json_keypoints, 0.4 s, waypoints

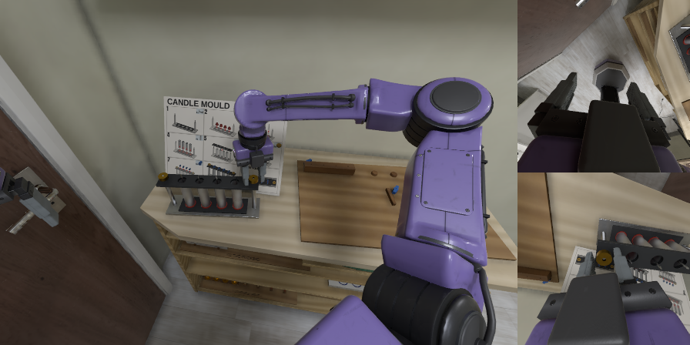R 490 -279 992, 0 0 -100, 30 96 0, 36. L 511 185 1106, 0 0 -100, 0 -100 0, 94. Base. Head -34 43. Camera 119 -47 1426, 60 -41 -69, -56 -83 0
{"right": {"points": [490.2, -280.0, 1111.8, 481.3, -306.3, 991.8, 497.9, -252.6, 991.9]}, "left": {"points": [511.3, 185.4, 1225.9, 511.3, 128.4, 1105.8, 511.3, 242.4, 1105.9]}, "base": [0.0, 0.0, 0.000], "head": [-0.595, 0.757]}

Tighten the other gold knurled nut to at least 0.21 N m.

{"right": {"points": [490.1, -280.1, 1111.8, 485.8, -288.8, 991.8, 493.6, -270.1, 991.9]}, "left": {"points": [511.4, 185.6, 1225.8, 511.4, 128.6, 1105.8, 511.4, 242.6, 1105.8]}}
